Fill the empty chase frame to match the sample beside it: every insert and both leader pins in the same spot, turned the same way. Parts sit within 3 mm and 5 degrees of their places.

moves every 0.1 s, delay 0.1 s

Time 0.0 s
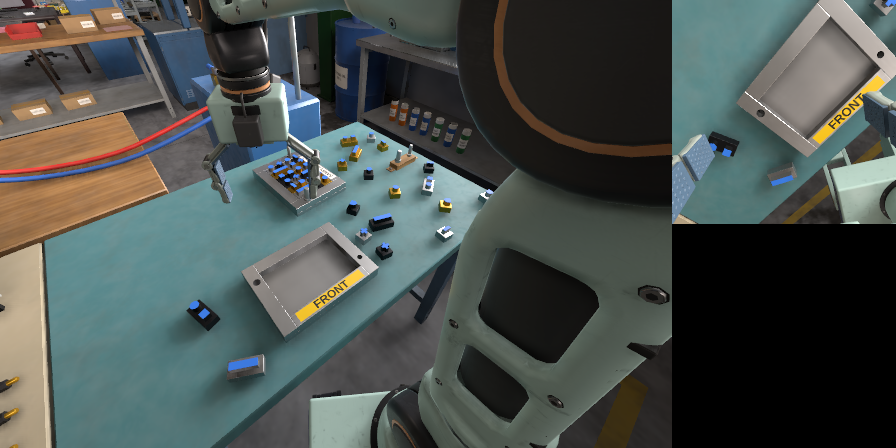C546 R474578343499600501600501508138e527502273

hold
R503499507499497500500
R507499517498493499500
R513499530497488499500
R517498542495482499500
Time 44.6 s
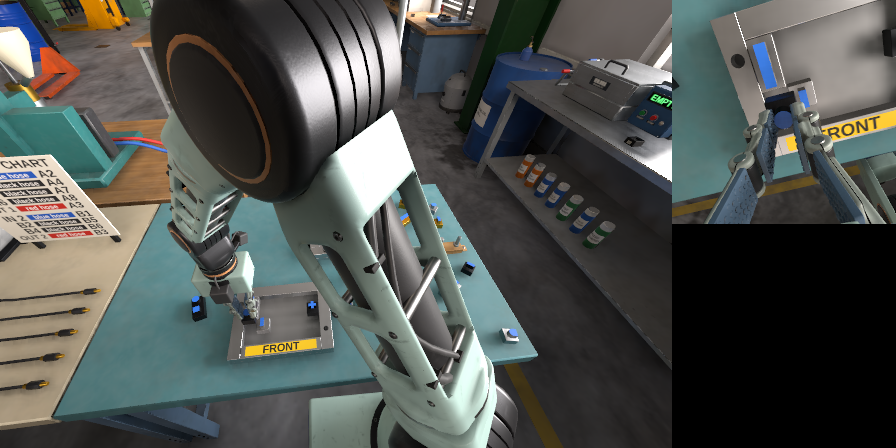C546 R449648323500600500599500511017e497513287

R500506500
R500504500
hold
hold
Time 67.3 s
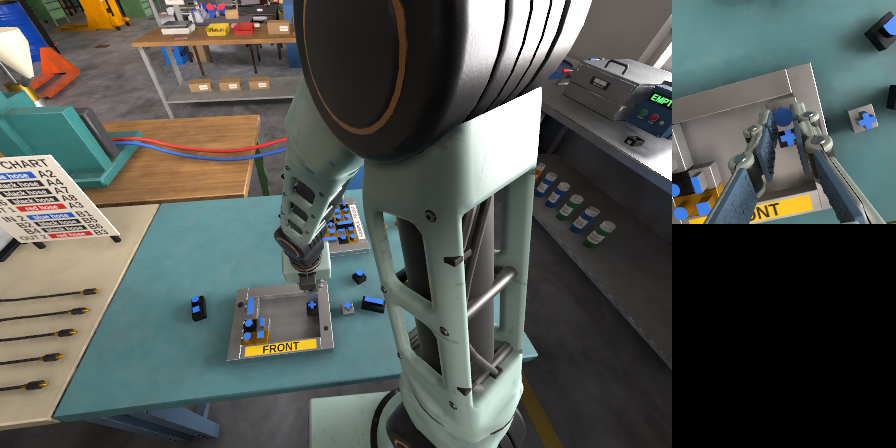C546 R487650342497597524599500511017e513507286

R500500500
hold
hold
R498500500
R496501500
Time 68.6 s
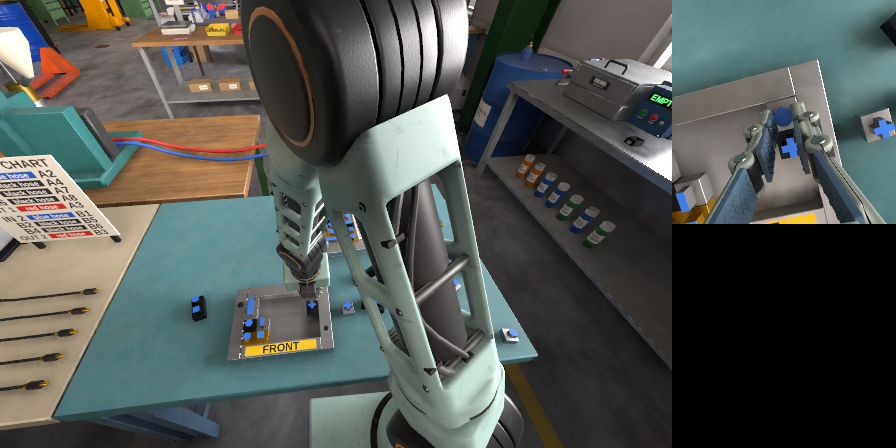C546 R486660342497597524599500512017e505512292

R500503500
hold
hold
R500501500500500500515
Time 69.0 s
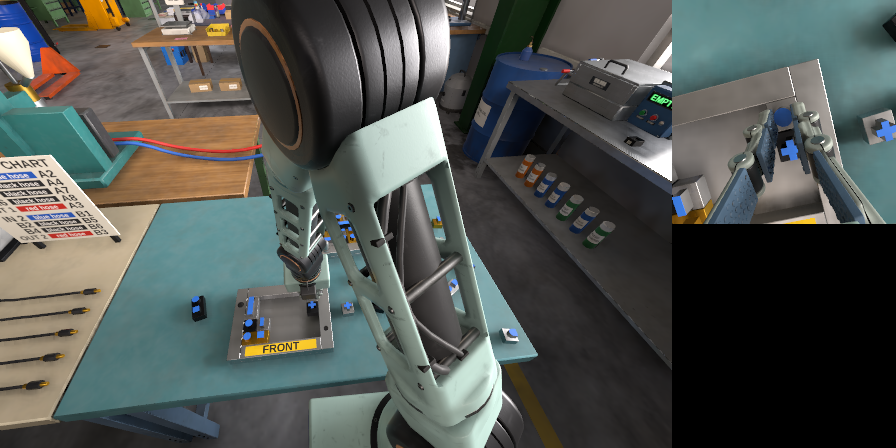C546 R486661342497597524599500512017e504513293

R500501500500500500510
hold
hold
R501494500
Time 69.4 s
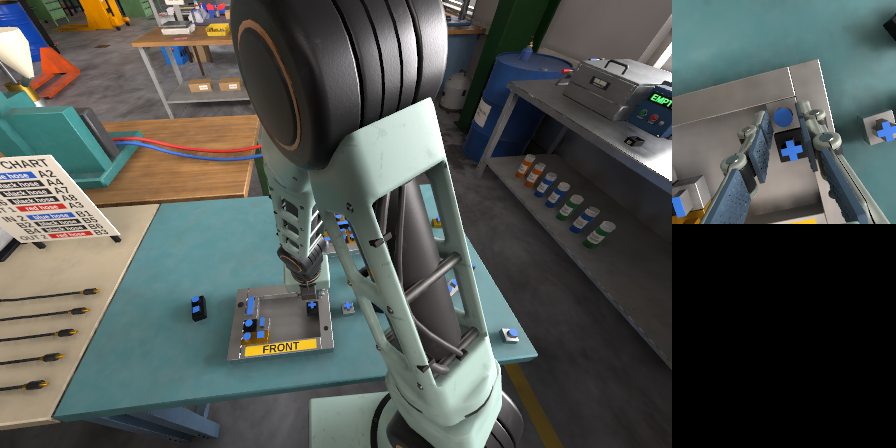C546 R486661342497597524599500512027e504513293

R500484500
R506480506500502500500
R516483516499506500500
R527488528497510500500
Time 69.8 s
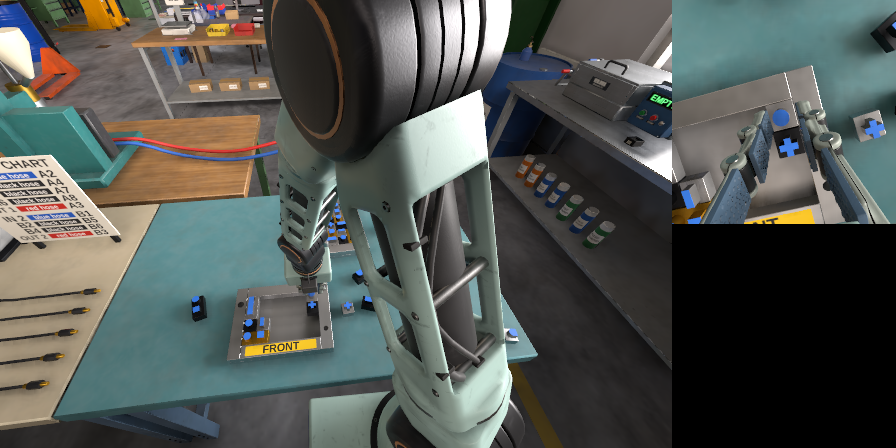C546 R488655344498597524600500510027e509510291

R536491538496513500500
R541494541496514500500
R542496542497515500500
R541497542497515500500
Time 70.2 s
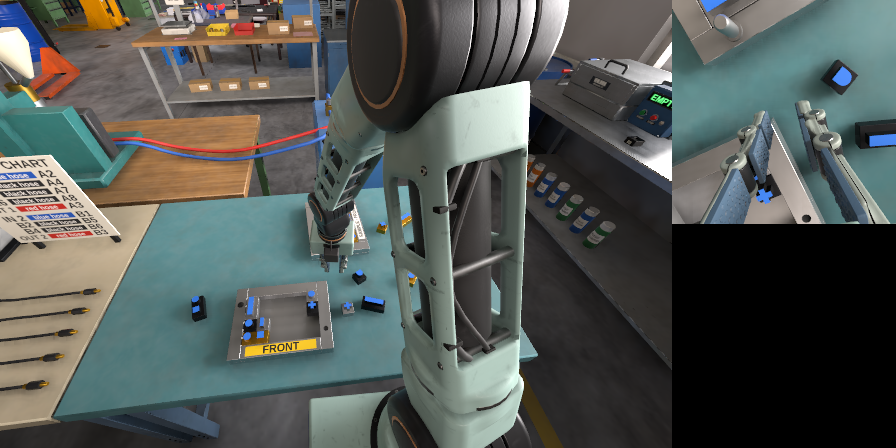C546 R504651360502598518600500490027e519510298

R542497543497515501500
R541498542497514501500
R541498542497514500500
R542499543497515500500
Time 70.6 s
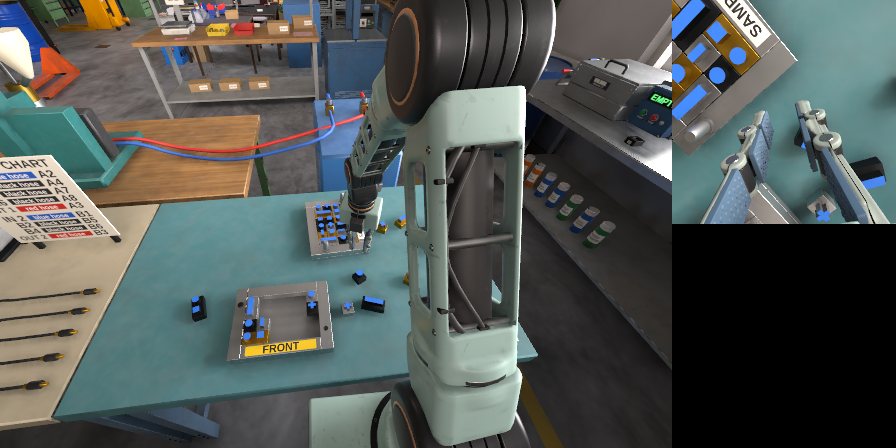C546 R522650378504599512595500469027e526515309

R542500543498515501500
R543500544498515502500
R543501543498515502500e521527529
R541502542498515501500e521531529
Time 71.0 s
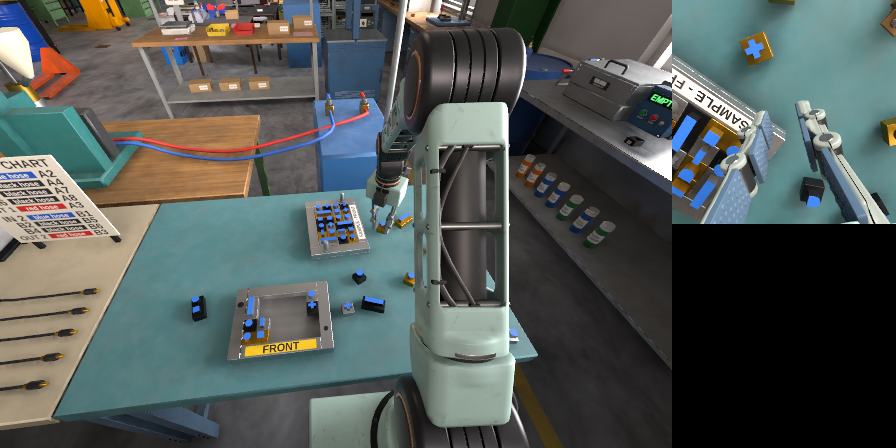C546 R541650397504600506586500448027e533525322

R542503543498515501500e521536530
R539504542498514502500e520539529
R538505540499513502500
R533506534499511502500
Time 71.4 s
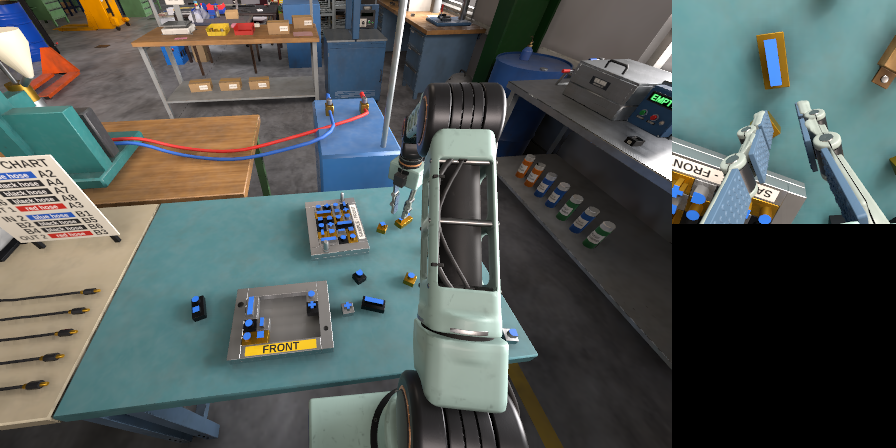C546 R558651415501600501572500431027e542540335

R525508526500509501500
R515509517501506500500
R506510508
R501508502
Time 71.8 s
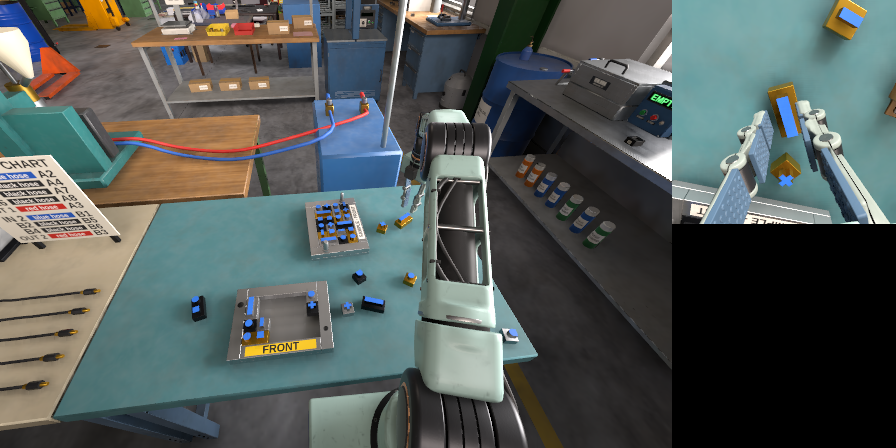C546 R568655424500600499564500423027e549557343

hold
hold
R500499500
hold
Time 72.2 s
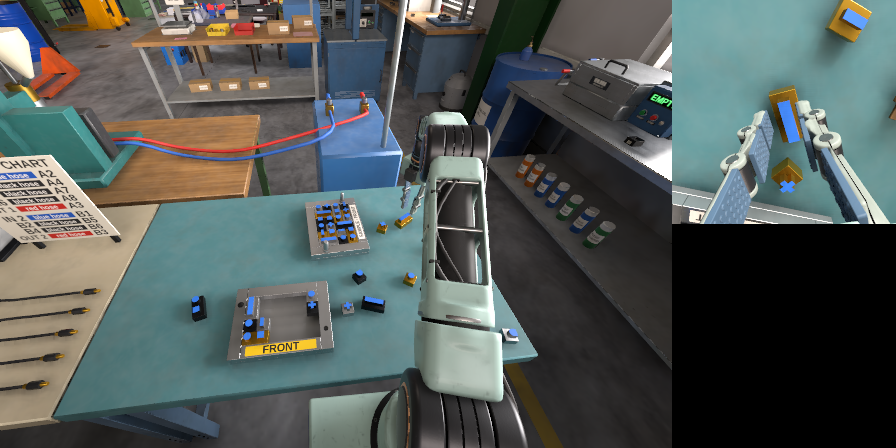C546 R568656425500600500564500423027e549558344

R497505497
R493513492
R491518490
R494517494
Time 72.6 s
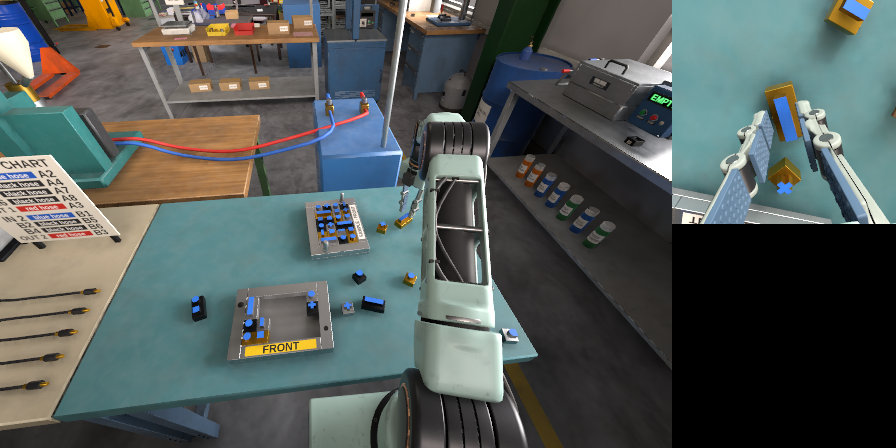C546 R566660422500600500564500423027e548556343

R498511498
hold
hold
R500500500
hold
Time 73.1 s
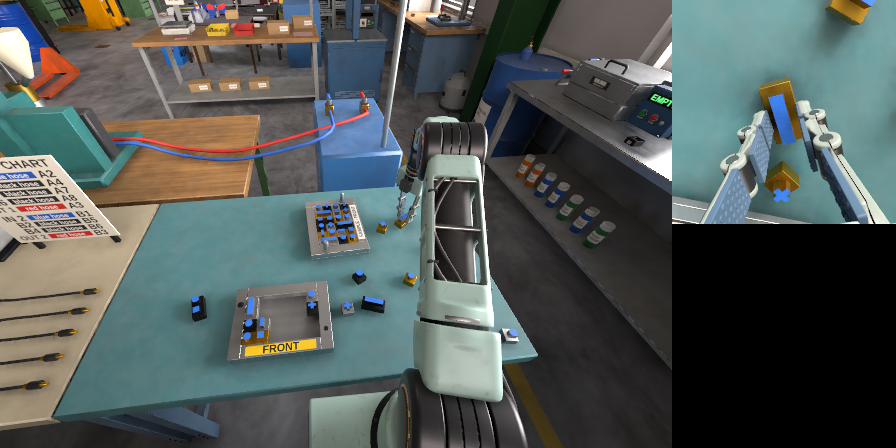C546 R565664421500600500564500423027e547557344

R500500500500500500473
hold
hold
hold
hold
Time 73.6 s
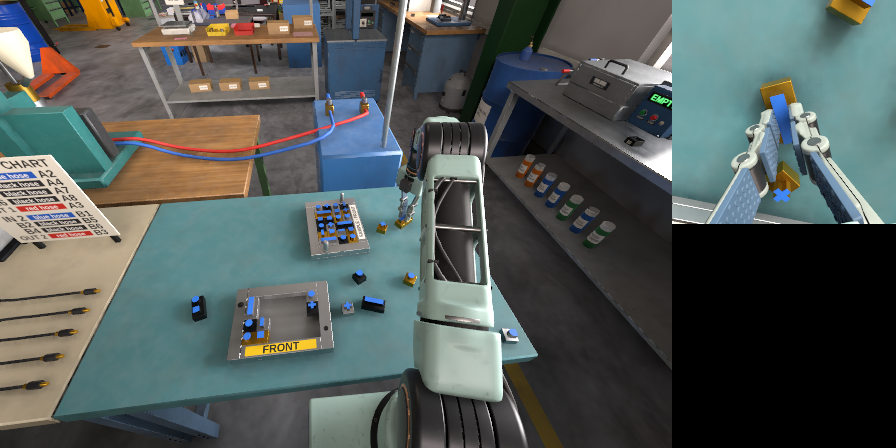C546 R565664421500600500564500423013e547557344

hold
R500490500
R500473500
R500467501500500500500
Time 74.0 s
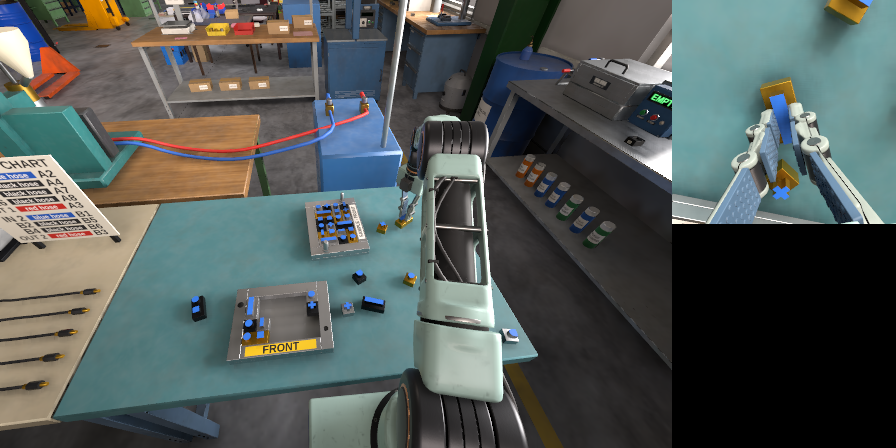C546 R565661421500600500564500423012e547556343

R500478500
hold
hold
hold
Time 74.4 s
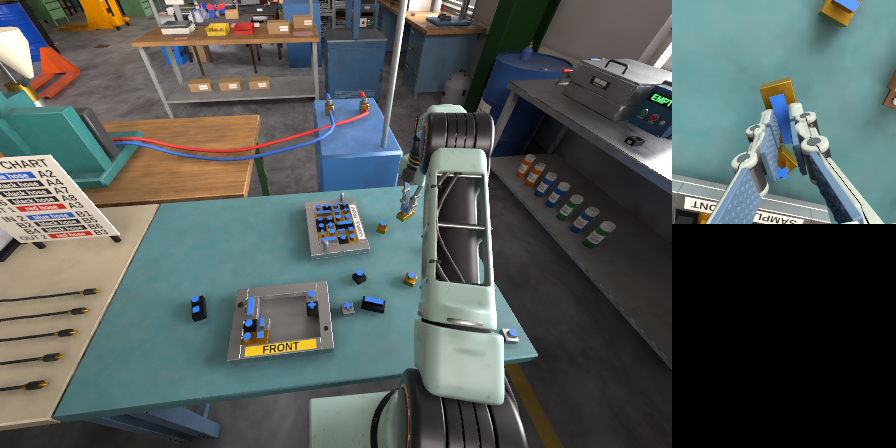C546 R565654421500600500564500423012e547552341

R488496489500496500500
R474493476500492500500
R462490465500488500500
R458489459500486500500
